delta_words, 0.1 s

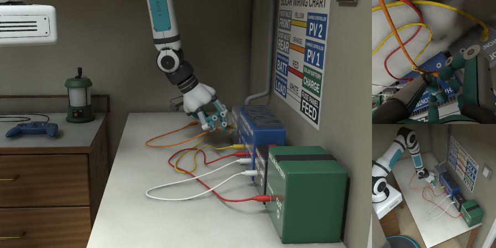R 100 370 1240, 57 82 3, 82 -57 4, 25, tips 0 28 100, 26 -8 108, 12 12 146, -12 11 146, -25 -8 109. Base. Camera 456, 0 28 96, 100 0 0

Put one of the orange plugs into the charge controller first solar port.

R right 1 down 8 cw 1 close 15t500500500i500500500m488496495r511497496l501500500 B500500500
